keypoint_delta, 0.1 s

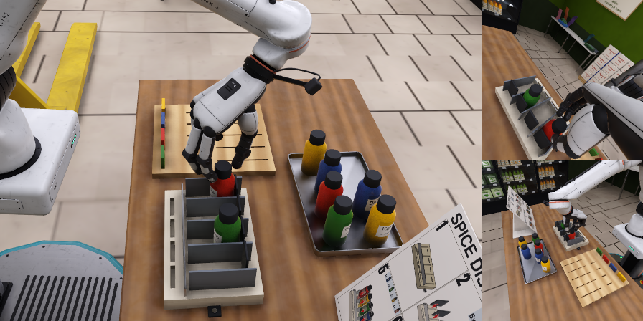R 5 663 755, 0 100 -2, -86 -1 -52, 41, tips 21 35 176, 34 98 178, 9 98 178, -14 57 93, -31 57 83. Base. Camera 1644, 4 65 76, 100 -6 0

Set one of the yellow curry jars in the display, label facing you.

R499495500501500500501501500t500500500i499500500m500500500r500500500l500499501
